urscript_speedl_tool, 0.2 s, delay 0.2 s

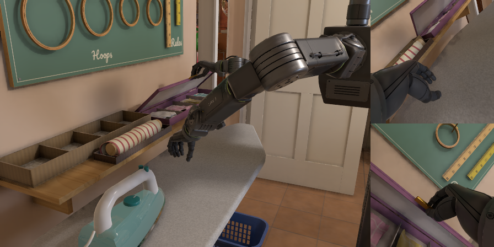R 43 242 1491, -64 70 32, -63 -71 31, 3, tips 13 33 103, 18 49 105, 4 49 105, -11 50 102, -23 46 92. L -4 414 959, -3 99 15, 59 14 -79, 26, tips 12 -20 104, 18 -59 105, 3 -59 105, -11 -59 102, -24 -60 92. Base. Camera 1366, 0 30 95, 100 0 0

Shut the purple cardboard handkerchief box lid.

speedl(in_tool([0.000, -0.087, 0.006, -0.36, 0.00, 0.01]), a=5) # right
rq_move(255) # right
set_thumb([0.000, 0.000, 0.000]) # right
set_index([0.000, 0.000, 0.000]) # right
set_middle([0.000, 0.000, 0.000]) # right
set_ring([0.000, 0.000, 0.000]) # right
set_little([0.000, 0.000, 0.000]) # right
speedl(in_tool([0.000, 0.000, 0.000, 0.00, 0.00, 0.00]), a=5) # left
rq_move(173) # left
set_thumb([0.000, 0.000, 0.000]) # left
set_index([0.000, 0.000, 0.000]) # left
set_middle([0.000, 0.000, 0.000]) # left
set_ring([0.000, 0.000, 0.000]) # left
set_little([0.000, 0.000, 0.000]) # left
set_base([0.000, 0.000, 0.00])
